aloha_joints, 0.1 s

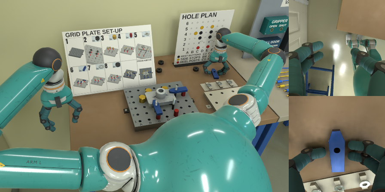R joints 94 95 -75 75 -77 83 -60, 511 -550 -5, -1 -1 -100, -47 -88 1, 38, tips 0 -28 129, 12 27 130, -12 27 131. L joints 136 104 -73 128 -56 105 -37, 339 299 187, 0 0 -100, -10 -99 0, 54, tips 0 36 145, 12 -34 146, -12 -35 146. Torso joints 380. Base. Camera -269 360 787, 65 -39 -65, -49 -87 3
[2.375, 1.818, -1.282, 2.231, -0.972, 1.825, -0.654, 0.42, 0.000, 0.036, 0.145, 0.012, -0.034, 0.146, -0.012, -0.035, 0.146, 1.643, 1.663, -1.305, 1.300, -1.351, 1.451, -1.056, 0.30, 0.000, -0.028, 0.129, 0.012, 0.027, 0.130, -0.012, 0.027, 0.131, 0.380, 0.000, 0.000, 0.000]

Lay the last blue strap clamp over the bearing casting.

[2.375, 1.818, -1.282, 2.231, -0.972, 1.826, -0.654, 0.43, 0.000, 0.037, 0.145, 0.012, -0.034, 0.146, -0.012, -0.036, 0.146, 1.642, 1.663, -1.305, 1.300, -1.350, 1.450, -1.056, 0.22, 0.000, -0.023, 0.129, 0.012, 0.022, 0.131, -0.012, 0.022, 0.131, 0.380, 0.000, 0.000, 0.000]
